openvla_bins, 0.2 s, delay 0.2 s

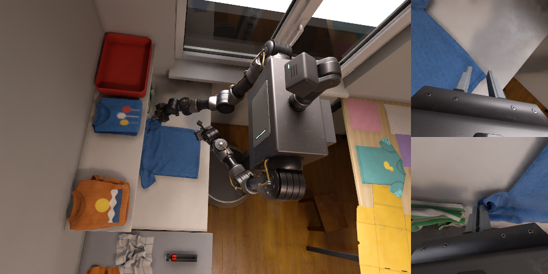R -328 -123 1501, -69 26 68, 24 96 -12, 4. L -44 -40 1484, -40 -19 90, 86 -43 28, 34. Base. Camera 1434, 14 -33 -93

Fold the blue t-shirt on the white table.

128 128 128 128 128 128 0 127 129 141 128 128 128 79 128 128 128
